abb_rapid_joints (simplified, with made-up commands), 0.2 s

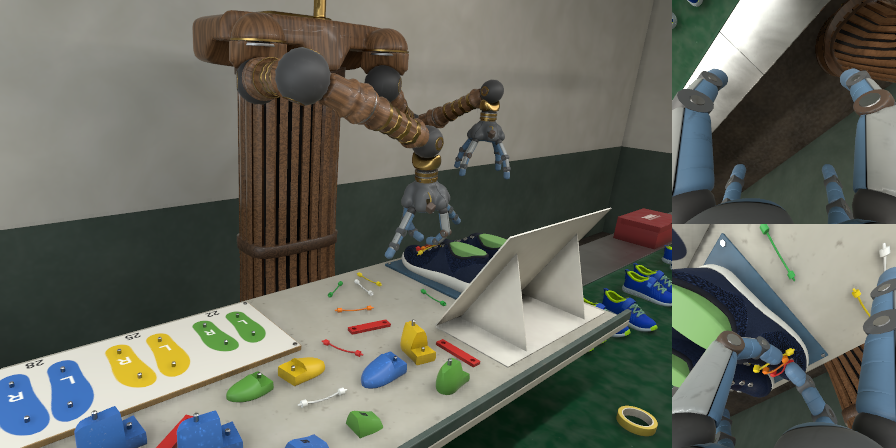R joints 23 95 -110 120 84 -62 -87, 503 47 109, -2 14 -99, -100 -6 1, 13, tips 0 -17 163, 144 0 160, 0 16 163, -145 0 158. L joints -56 -66 102 135 80 -115 97, 267 605 220, 0 0 -100, 0 -100 0, 195, tips 0 110 179, 110 0 179, 0 -110 179, -110 0 179. Torso joints 494. Base. Camera 1336 -947 557, -74 60 -31, 62 79 4
T_ROB_R: MoveAbsJ [23.3,95.3,-110.4,119.5,84.5,-61.6,-87.1], v10, fine, tool0;
T_ROB_R: g_MoveTo 13.1;
T_ROB_R: Set_thumb [0.0,-16.7,162.6];
T_ROB_R: Set_index [143.9,0.1,159.5];
T_ROB_R: Set_middle [0.3,16.0,163.3];
T_ROB_R: Set_ring [-145.5,-0.2,157.9];
T_ROB_L: MoveAbsJ [-56.1,-65.9,101.9,135.2,80.2,-115.0,96.6], v10, fine, tool0;
T_ROB_L: g_MoveTo 195.4;
T_ROB_L: Set_thumb [0.0,109.8,178.8];
T_ROB_L: Set_index [109.8,0.0,178.8];
T_ROB_L: Set_middle [0.0,-109.8,178.8];
T_ROB_L: Set_ring [-109.8,0.0,178.8];
Set_torso [493.6];
Set_base [0.0,0.0,0.0];

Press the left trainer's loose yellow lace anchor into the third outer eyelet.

T_ROB_R: MoveAbsJ [23.6,94.9,-110.3,119.2,85.0,-61.5,-87.2], v10, fine, tool0;
T_ROB_R: g_MoveTo 13.4;
T_ROB_R: Set_thumb [0.0,-16.7,162.7];
T_ROB_R: Set_index [146.4,0.1,157.7];
T_ROB_R: Set_middle [0.3,15.3,162.9];
T_ROB_R: Set_ring [-145.7,-0.2,157.7];
Set_base [0.2,0.1,0.0];
